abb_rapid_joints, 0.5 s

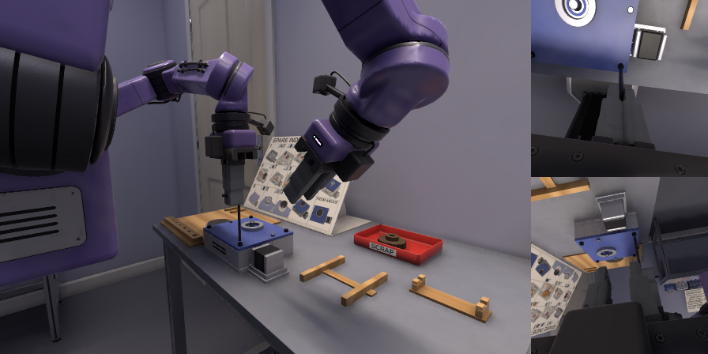R joints 170 7 -20 129 65 -77 63, 373 -215 175, 0 70 -71, -100 0 0, 24. L joints 118 6 80 105 -37 -92 -63, 333 -81 149, -1 0 -100, -7 -100 0, 4. Torso joints 673. Base. Camera 86 -498 253, 61 78 -14, 79 -61 -2
T_ROB_R: MoveAbsJ [169.6,6.9,-19.6,128.9,65.2,-76.7,63.1], vmax, fine, tool0;
T_ROB_R: g_MoveTo 23.6;
T_ROB_L: MoveAbsJ [117.8,6.1,80.1,105.4,-36.6,-92.4,-62.5], vmax, fine, tool0;
T_ROB_L: g_MoveTo 4.4;
Set_torso [672.6];
Set_base [0.0,0.0,0.0];

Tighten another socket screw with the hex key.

T_ROB_R: MoveAbsJ [169.6,6.9,-19.5,128.8,65.2,-76.8,63.3], vmax, fine, tool0;
T_ROB_L: MoveAbsJ [112.5,7.5,83.0,106.5,-40.4,-96.2,-78.4], vmax, fine, tool0;
T_ROB_L: g_MoveTo 0.2;
